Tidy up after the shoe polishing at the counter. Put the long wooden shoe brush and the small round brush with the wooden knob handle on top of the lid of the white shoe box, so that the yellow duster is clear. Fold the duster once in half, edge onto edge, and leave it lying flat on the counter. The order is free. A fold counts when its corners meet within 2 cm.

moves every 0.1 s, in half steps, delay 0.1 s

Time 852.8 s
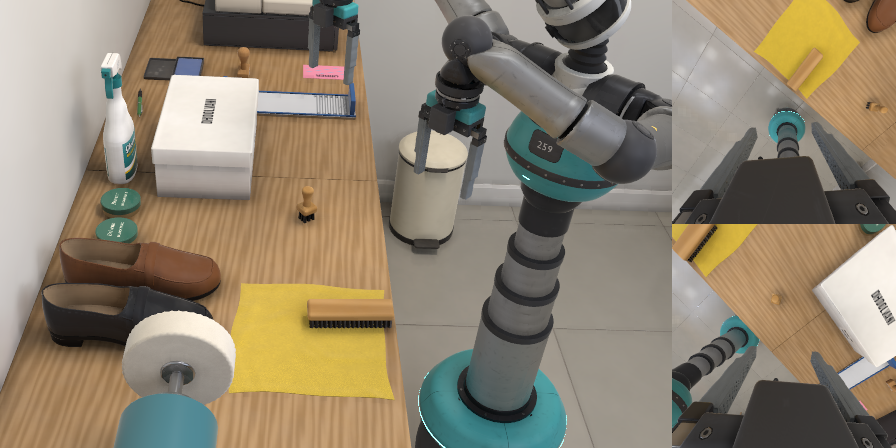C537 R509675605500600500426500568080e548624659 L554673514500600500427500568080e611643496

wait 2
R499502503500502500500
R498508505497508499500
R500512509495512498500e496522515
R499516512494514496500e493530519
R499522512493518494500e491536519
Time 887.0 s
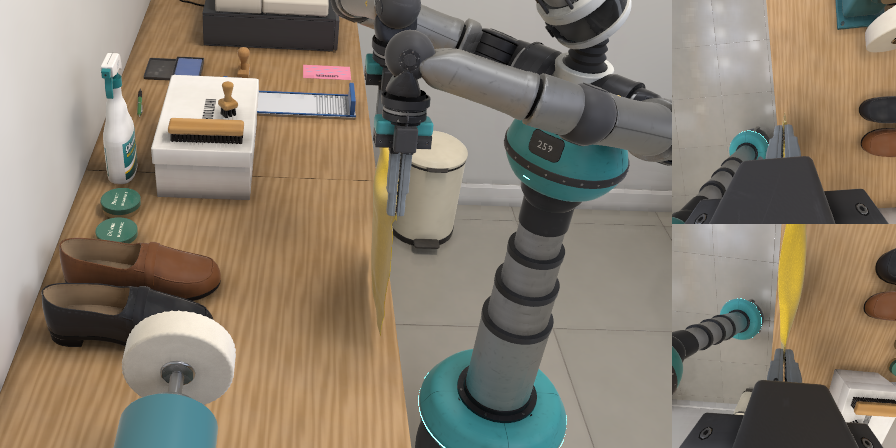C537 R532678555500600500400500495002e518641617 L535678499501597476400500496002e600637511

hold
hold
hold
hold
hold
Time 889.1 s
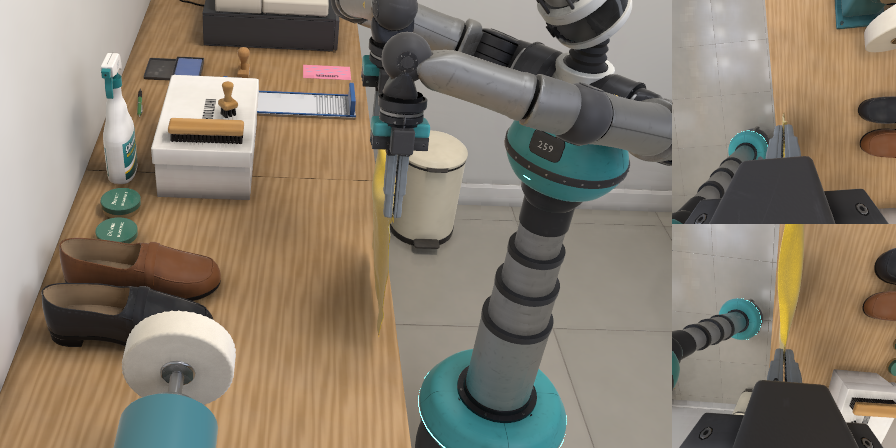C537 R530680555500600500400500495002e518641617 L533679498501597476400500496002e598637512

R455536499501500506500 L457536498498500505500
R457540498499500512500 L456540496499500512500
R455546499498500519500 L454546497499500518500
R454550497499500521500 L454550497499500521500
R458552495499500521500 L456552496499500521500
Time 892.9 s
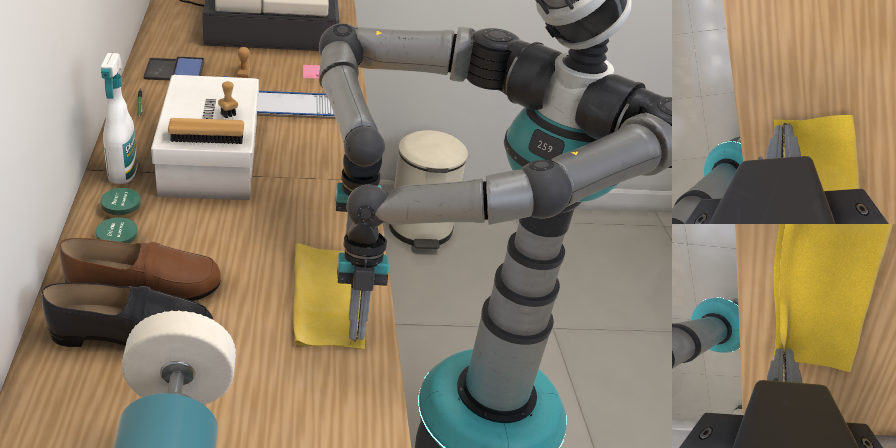C537 R524743555500600500400500498002e514667620 L526743498500597476400500498002e592671512

hold
R500500500
R500500500500500500516 L500500500500500500516
L500500500
hold
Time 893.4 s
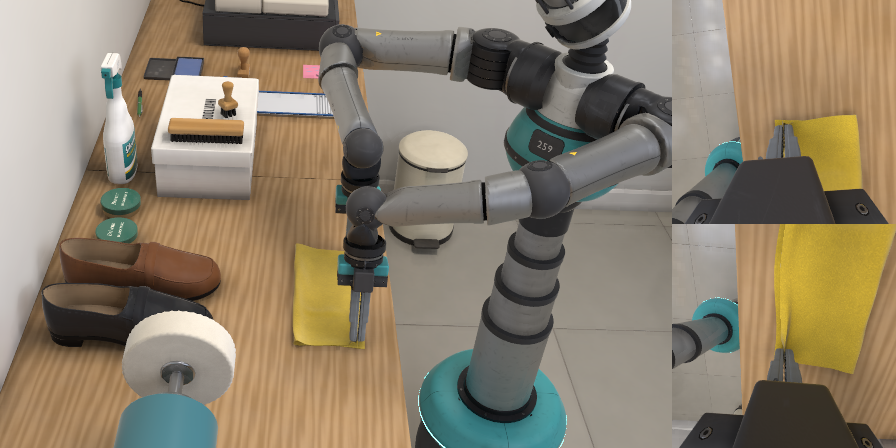C537 R524744555500600500400500498004e514668620 L526744498500597476400500498004e592672512

hold
R500496500 L500496500
R500480500 L499480498
R500464500500500500540 L497464499500500500540
R499452503500500500540 L497452499500500500540
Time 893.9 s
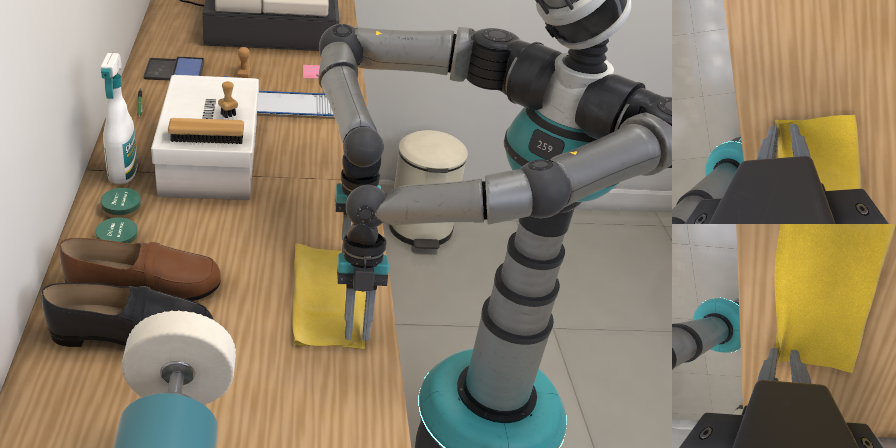C537 R525742555500600500400500498018e514667620 L526742498500597476400500498018e592671512

R496444506500500500539 L497444497500500500540
R490430507 L493430494
R488420508 L492418493
R489430505e503466507 L494428492
R493450503e503474501 L495450494
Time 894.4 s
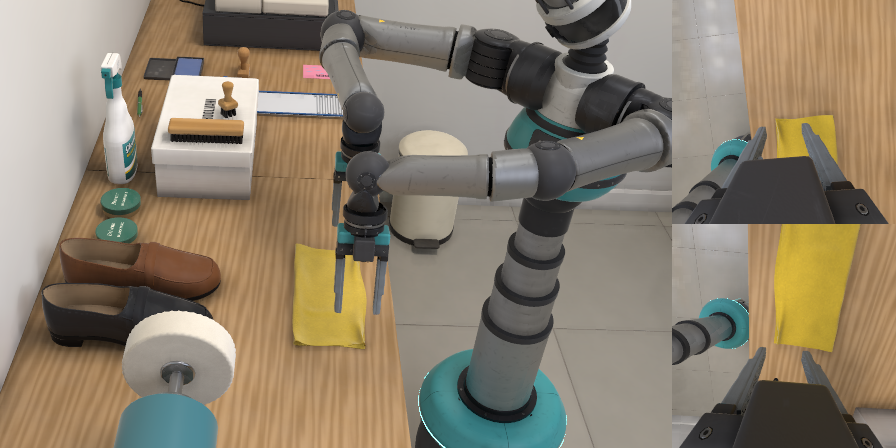C537 R523725556500600499400500498057e514661623 L524724497500597476400500498056e591661512

R496474502 L497474497
hold
hold
hold
hold
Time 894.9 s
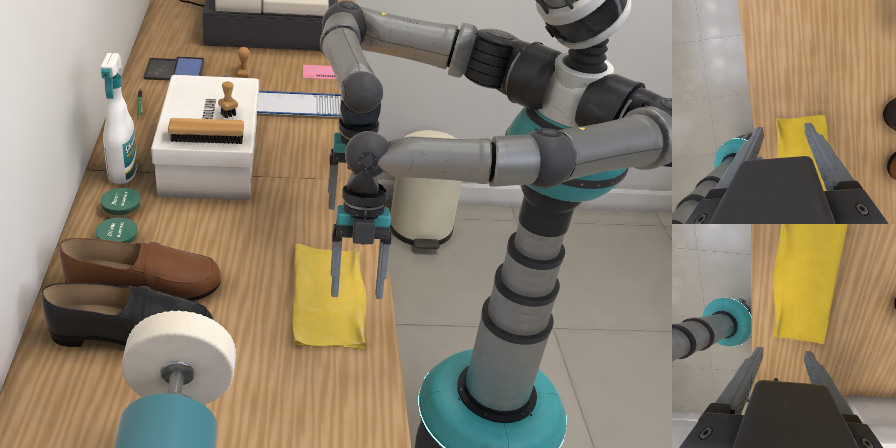C537 R522718557500600499400500498060e515658624 L524717496500597476400500498060e591658514

hold
hold
hold
hold
hold
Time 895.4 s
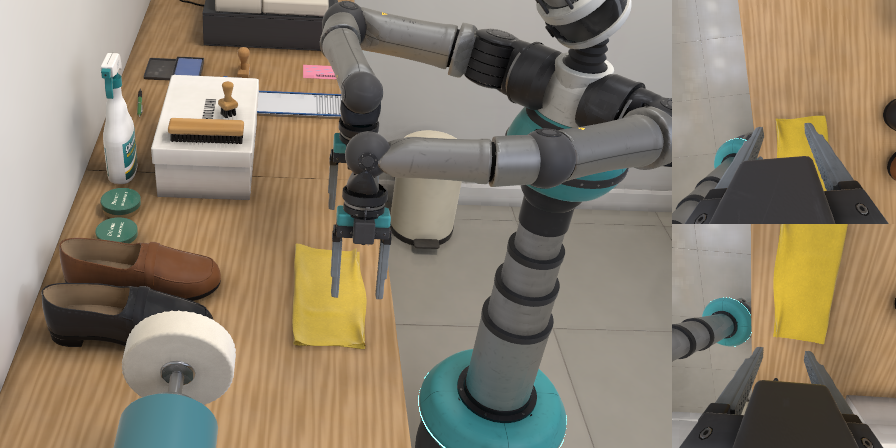C537 R522718557500600499400500498060e515658624 L524717496500597476400500498060e591658514

done
